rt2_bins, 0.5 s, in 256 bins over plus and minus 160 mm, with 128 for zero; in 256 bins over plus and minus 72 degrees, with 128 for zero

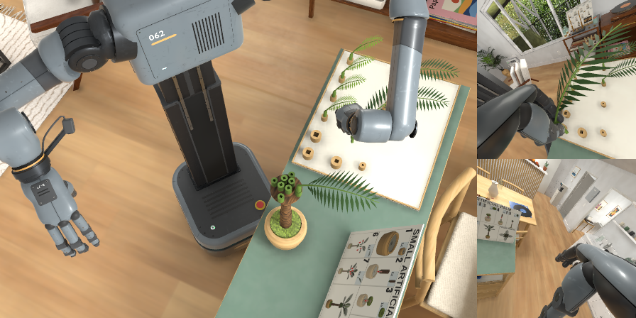R 423 -360 556, 0 0 -100, 100 0 0, 96, tips 17 -13 122, 29 106 123, 6 107 125, -18 107 121. L 396 317 294, 8 7 -99, 99 -13 7, 2, tips 17 -38 123, 24 -56 125, 6 -57 124, -14 -43 56. Base. Camera 867 -142 1417, -43 12 -89, 42 90 -8

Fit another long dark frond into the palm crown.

0 128 128 128 128 128 128 0 128 128 128 128 128 128 128 128 128 128 128 128 154 53 199 121 130 159 255 128 128 128 128 128 128 128 128 128 128 128 128 128 128 128
